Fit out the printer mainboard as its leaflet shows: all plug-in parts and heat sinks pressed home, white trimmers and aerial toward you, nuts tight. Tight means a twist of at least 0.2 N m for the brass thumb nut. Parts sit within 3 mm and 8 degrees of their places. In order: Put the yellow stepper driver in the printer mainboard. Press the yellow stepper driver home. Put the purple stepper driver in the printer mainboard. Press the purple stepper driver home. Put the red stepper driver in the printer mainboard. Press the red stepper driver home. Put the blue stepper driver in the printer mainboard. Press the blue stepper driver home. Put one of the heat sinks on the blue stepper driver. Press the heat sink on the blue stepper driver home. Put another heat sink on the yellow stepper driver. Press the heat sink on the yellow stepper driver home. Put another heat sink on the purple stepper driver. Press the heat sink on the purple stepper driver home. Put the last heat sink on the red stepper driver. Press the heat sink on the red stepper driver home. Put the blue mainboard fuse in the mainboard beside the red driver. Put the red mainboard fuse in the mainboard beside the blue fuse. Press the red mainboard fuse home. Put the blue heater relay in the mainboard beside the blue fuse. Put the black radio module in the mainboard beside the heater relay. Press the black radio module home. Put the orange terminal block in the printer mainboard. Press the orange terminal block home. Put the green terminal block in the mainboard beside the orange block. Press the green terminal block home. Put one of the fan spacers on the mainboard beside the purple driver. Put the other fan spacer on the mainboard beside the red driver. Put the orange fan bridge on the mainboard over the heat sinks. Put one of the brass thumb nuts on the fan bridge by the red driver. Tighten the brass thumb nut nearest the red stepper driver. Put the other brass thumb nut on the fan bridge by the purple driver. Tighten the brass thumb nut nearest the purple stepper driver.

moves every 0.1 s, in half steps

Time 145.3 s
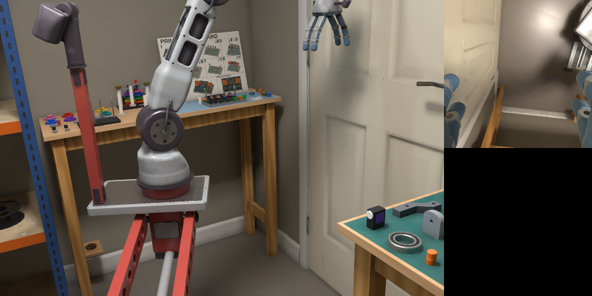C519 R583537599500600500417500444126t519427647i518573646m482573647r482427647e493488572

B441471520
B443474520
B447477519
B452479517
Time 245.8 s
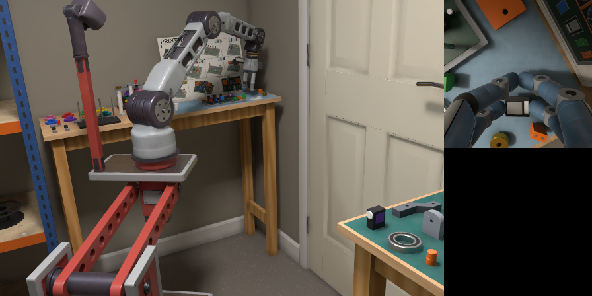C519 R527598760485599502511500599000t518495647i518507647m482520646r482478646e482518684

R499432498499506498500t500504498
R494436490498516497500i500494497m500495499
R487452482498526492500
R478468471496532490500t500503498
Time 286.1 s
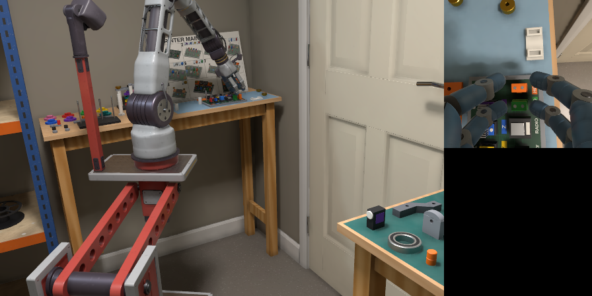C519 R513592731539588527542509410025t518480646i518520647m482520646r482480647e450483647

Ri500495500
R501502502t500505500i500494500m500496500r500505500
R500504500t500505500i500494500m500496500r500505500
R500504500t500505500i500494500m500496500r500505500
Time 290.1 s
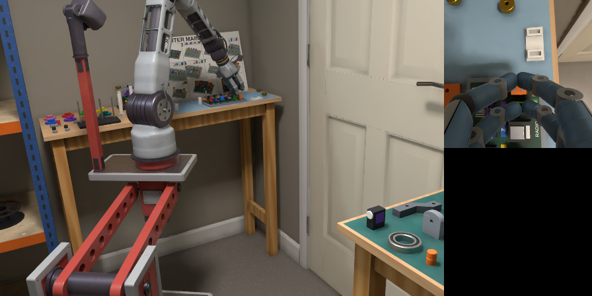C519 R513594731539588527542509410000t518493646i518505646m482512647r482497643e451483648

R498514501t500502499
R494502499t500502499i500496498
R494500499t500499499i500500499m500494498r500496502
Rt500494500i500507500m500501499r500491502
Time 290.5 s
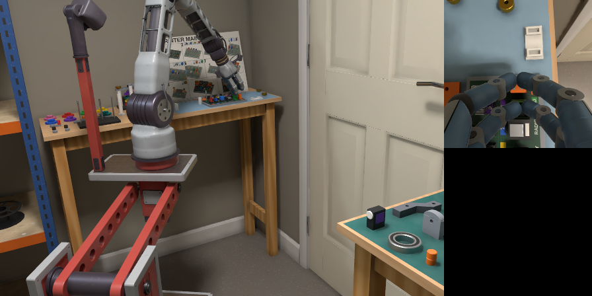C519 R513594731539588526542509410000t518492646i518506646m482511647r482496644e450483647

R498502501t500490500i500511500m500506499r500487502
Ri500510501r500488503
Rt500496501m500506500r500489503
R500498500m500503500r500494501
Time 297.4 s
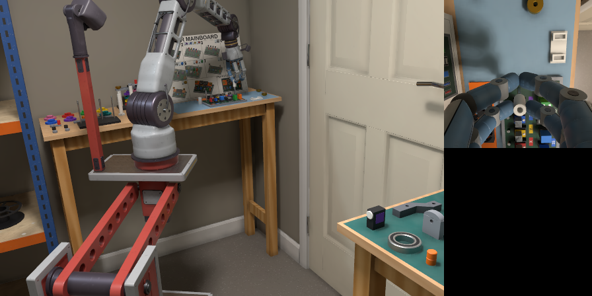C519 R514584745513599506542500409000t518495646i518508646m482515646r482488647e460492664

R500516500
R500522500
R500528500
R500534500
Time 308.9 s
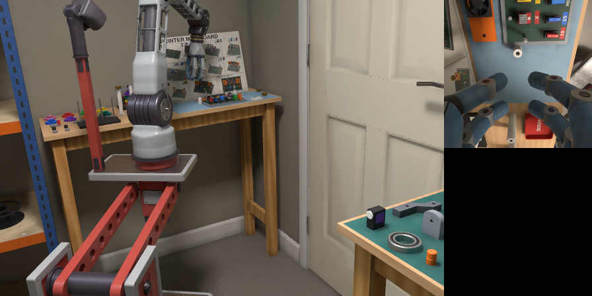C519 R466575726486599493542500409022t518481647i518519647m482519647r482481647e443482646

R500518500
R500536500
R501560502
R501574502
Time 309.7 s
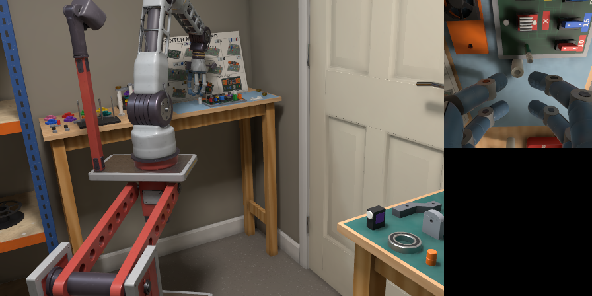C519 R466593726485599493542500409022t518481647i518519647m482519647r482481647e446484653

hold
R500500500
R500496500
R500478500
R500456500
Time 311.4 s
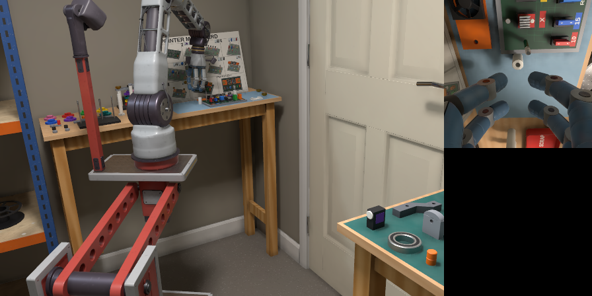C519 R466589726485599493542500409022t518481647i518519647m482519647r482481647e445483651

R500544500
R500522500
hold
hold
hold
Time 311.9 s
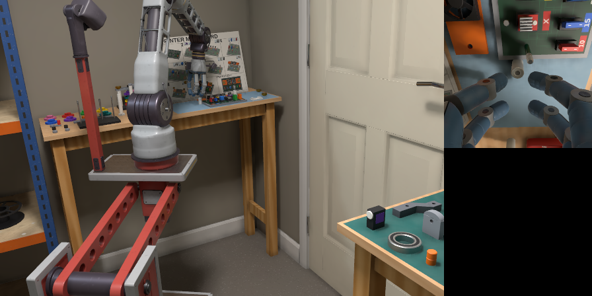C519 R466593726485599493542500409022t518481647i518519647m482519647r482481647e446484653

R500476500
R500454500
R500446500
R500448500
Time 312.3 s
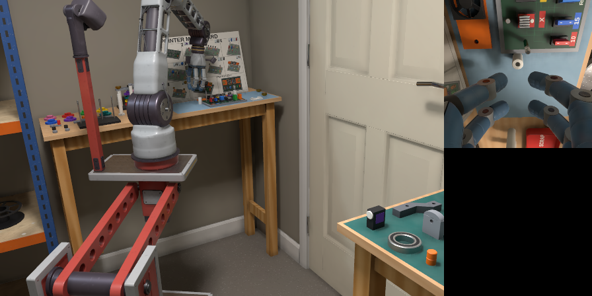C519 R466585726486599494542500409022t518481647i518519647m482519647r482481647e445483650

R500446500
R500450500
R500470500
hold
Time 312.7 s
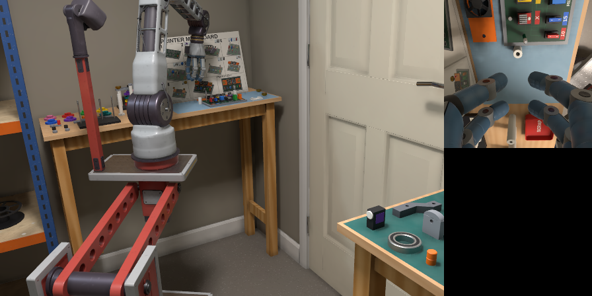C519 R466576726486599494542500409022t518481647i518519647m482519647r482481647e443482646

hold
hold
R500516500
R500534500
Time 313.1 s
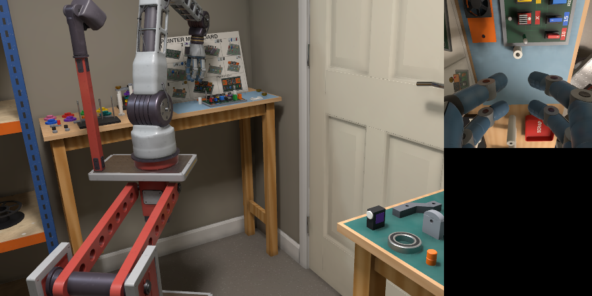C519 R466578726485599493542500409022t518481647i518519647m482519647r482481647e444482647

R500558500
R500574500
R500566500
R500544500
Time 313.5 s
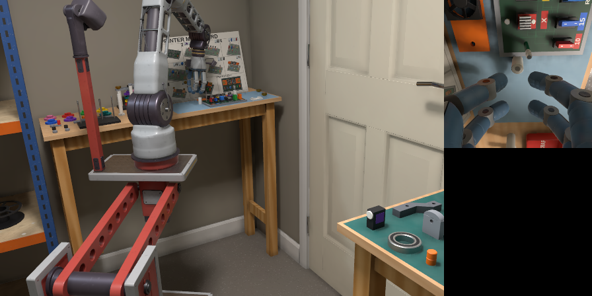C519 R466591726485599493542500409022t518481647i518519647m482519647r482481647e446484652

R500522500
hold
hold
hold
R500476500
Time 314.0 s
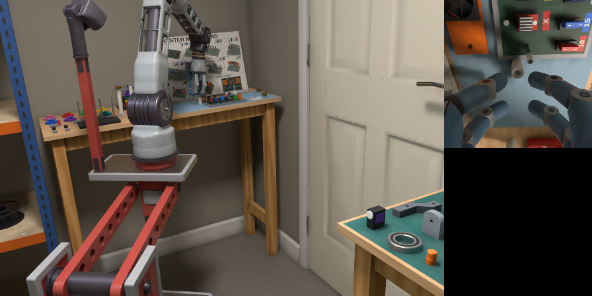C519 R466593726485599493542500409022t518481647i518519647m482519647r482481647e446484653

R500454500
R500444500
R500448500
R500446500
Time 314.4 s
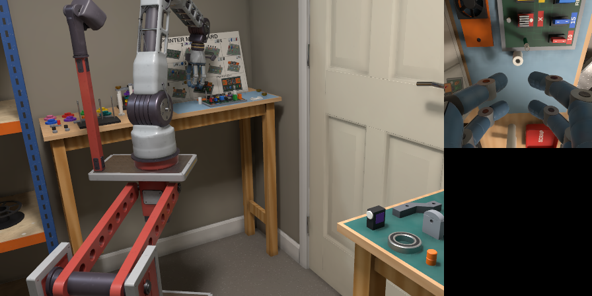C519 R466582726486599494542500409022t518481647i518519647m482519647r482481647e444483649

R500450500
R500470500
hold
hold
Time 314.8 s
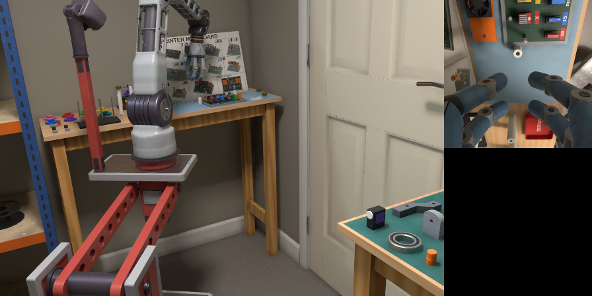C519 R466575726486599493542500409022t518481647i518519647m482519647r482481647e444482646

hold
R500516500
R500534500
R500558500
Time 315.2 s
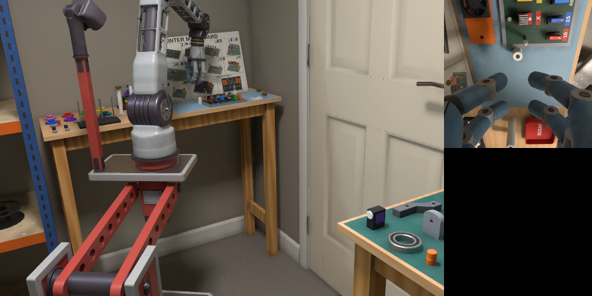C519 R466580726485599493542500409022t518481647i518519647m482519647r482481647e444482648

R500574500
R500566500
R500544500
R500522500
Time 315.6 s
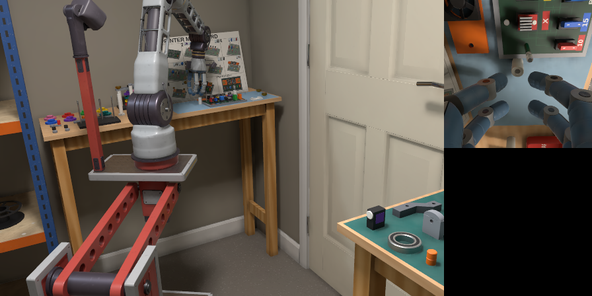C519 R466593726485599493542500409022t518481647i518519647m482519647r482481647e446484653

hold
hold
hold
R500476500
R500454500
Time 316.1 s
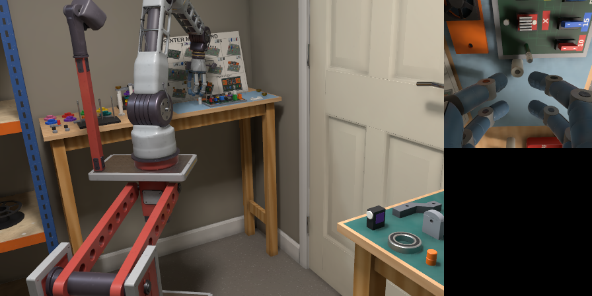C519 R466591726485599493542500409022t518481647i518519647m482519647r482481647e446484652

R500446500
R500448500
R500446500
R500450500
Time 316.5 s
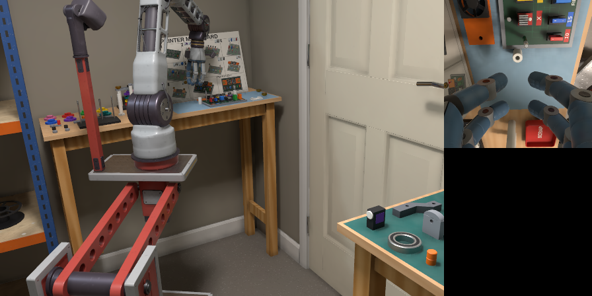C519 R466579726486599494542500409022t518481647i518519647m482519647r482481647e444482648

R500470500
hold
hold
hold
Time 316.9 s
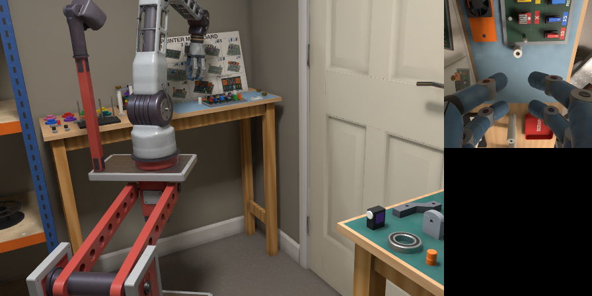C519 R466575726485599493542500409022t518481647i518519647m482519647r482481647e444482647

R500486500
R500480500
R500512500
R498554501
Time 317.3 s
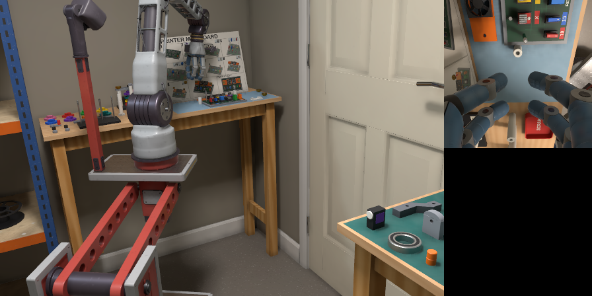C519 R466577726485599493542500409022t518481647i518519647m482519647r482481647e443482646

R498578501
R500582500
R502566499
R502540499501500497500
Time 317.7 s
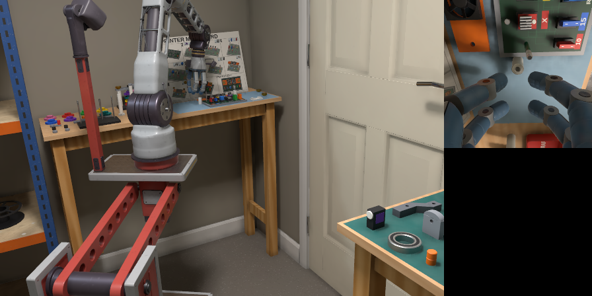C519 R466592726485599493542500409022t518481647i518519647m482519647r482481647e446484652

R500518500
hold
hold
hold
R500514500
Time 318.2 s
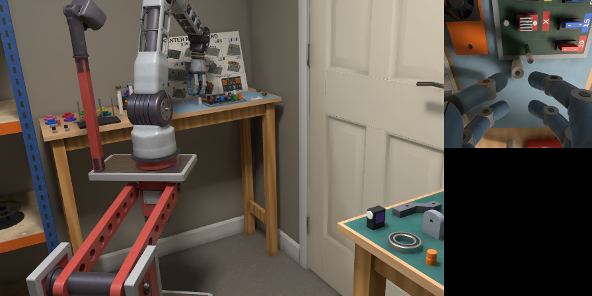C519 R466593726487599493542500409022t518481647i518519647m482519647r482481647e446484653

R500530500
R500528500
R500518500t500502500i500498500m500498500r500502500
R500510500t500505500i500494500m500495500r500505500
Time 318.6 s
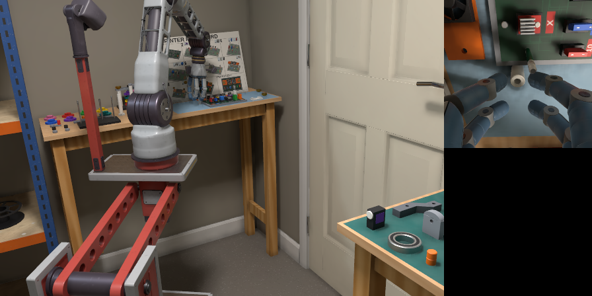C519 R466598726486599493542500409021t518482647i518519647m482519647r482481647e446485655

Rt500505500m500495500r500505500
R500500500t500505500i500494500m500495500r500505500
Rt500501500i500499500m500495500r500505500
Ri500499499m500495500r500505500
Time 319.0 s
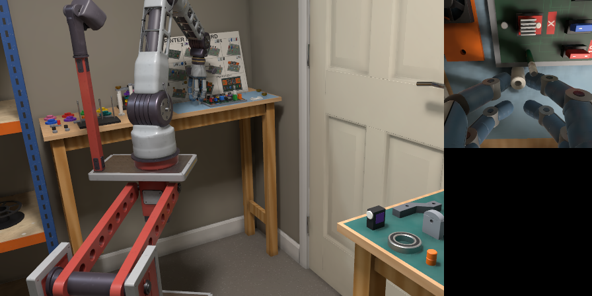C519 R466599726487599493542500409013t518486647i518515648m482513647r482487647e447485655

Rm500495500r500505500
R500498500t500500499m500495500r500505500
R500490500m500495500r500505500
R500476500t500503499i500496499m500498499r500502499
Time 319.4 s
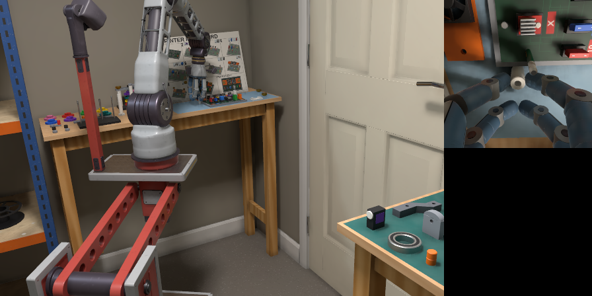C519 R466598726486599493542500409014t518485647i518515647m482508647r482493647e446485655

R500452500t500507498i500492497m500494496r500506496
R503434501t500510497i500487495m500489494r500511494
R519432500t500510496i500486494m500488494r500512494
R532446499i500486494m500489495r500511495
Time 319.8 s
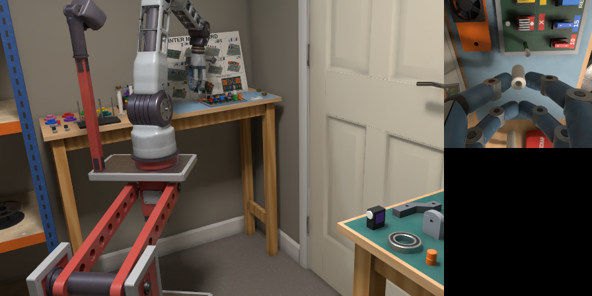C519 R467585726487599494542500409011t518488646i518514646m482506645r482494645e445483650

R534470498t500508497
R528490499
R517498501
R506500501
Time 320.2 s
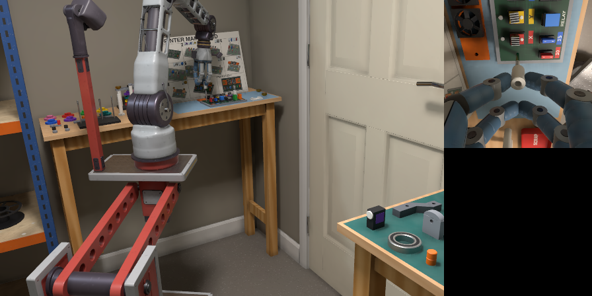C519 R473581726486599494542500409011t518487646i518514646m482506645r482494645e447483650

hold
hold
R499506498503500501500
R499512498504500500500
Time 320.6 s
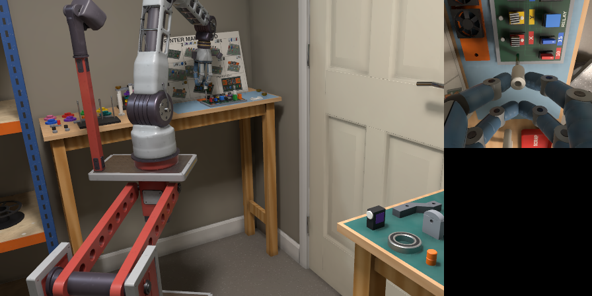C519 R473582726486599495542501409011t518487646i518514646m482506645r482494645e447483650

R500510500
R500508500
R500508500
R500510500501500502500
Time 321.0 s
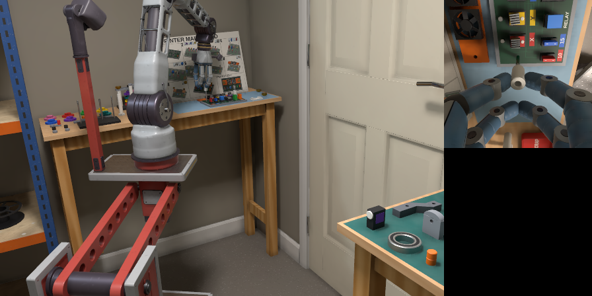C519 R473584726486599495542502409011t518487646i518514646m482506645r482494645e447483650

R500516500
R500522500
R500528500
R500534500
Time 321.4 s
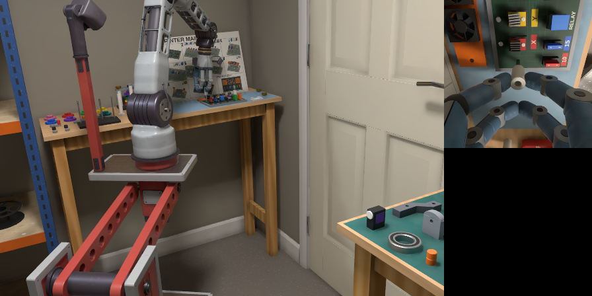C519 R473590726486599496542502409011t518487646i518514646m482506645r482494645e448484651

R500534500
R501530502
R500524500
R500516500
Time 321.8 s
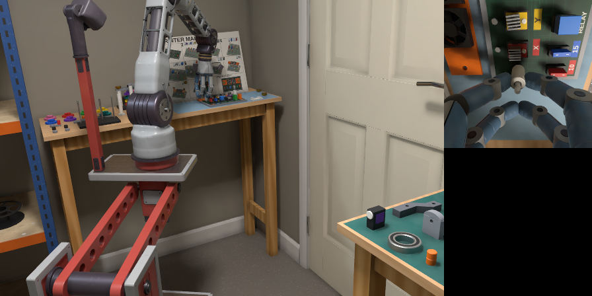C519 R473596726486599496542502409011t518487646i518514646m482506645r482494645e449485654

R500508500
hold
hold
hold
Rt500504499i500493498m500494498r500505498
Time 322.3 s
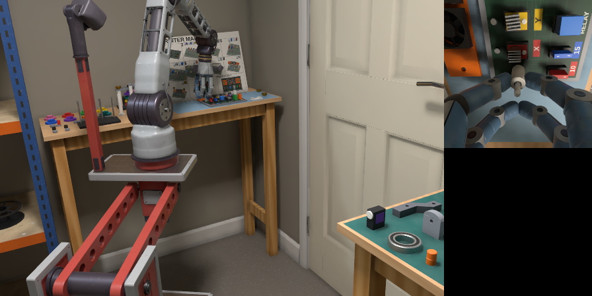C519 R473596726486599496542502409011t518487646i518514646m482506645r482494645e449485655

Rt500501500i500499500m500499500r500501500
Rt500499500i500501500m500501500r500499500
hold
Rt500499499i500501499m500501499r500499499
